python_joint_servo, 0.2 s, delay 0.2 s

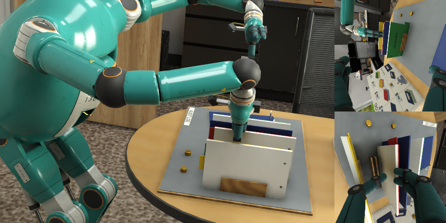R joints 104 49 -54 60 107 -90 -69, 629 -104 891, -12 49 -87, -21 84 50, 14, tips 0 -16 145, 12 16 147, -12 14 146. L joints 79 94 -44 102 -39 48 127, 564 218 995, 33 -80 -50, -20 46 -87, 126, tips 0 90 136, 12 -89 137, -12 -89 137. Torso joints 366. Base. Camera 971 -1397 1521, -36 84 -40, 91 42 6
right.servo_j([1.819, 0.849, -0.950, 1.046, 1.867, -1.571, -1.207])
right.gripper.move(0.014)
right.move_thumb(0.000, -0.016, 0.145)
right.move_index(0.012, 0.016, 0.147)
right.move_middle(-0.012, 0.014, 0.146)
left.servo_j([1.387, 1.642, -0.769, 1.780, -0.673, 0.837, 2.213])
left.gripper.move(0.126)
left.move_thumb(0.000, 0.090, 0.136)
left.move_index(0.012, -0.089, 0.137)
left.move_middle(-0.012, -0.089, 0.137)
torso.move(0.366)
base.move(0.000, 0.000, 0.000)

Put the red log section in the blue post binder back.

right.servo_j([1.817, 0.854, -0.949, 1.043, 1.865, -1.576, -1.214])
right.move_thumb(0.000, -0.017, 0.145)
right.move_index(0.012, 0.014, 0.146)
right.move_middle(-0.012, 0.015, 0.147)
left.servo_j([1.388, 1.641, -0.769, 1.779, -0.674, 0.838, 2.214])
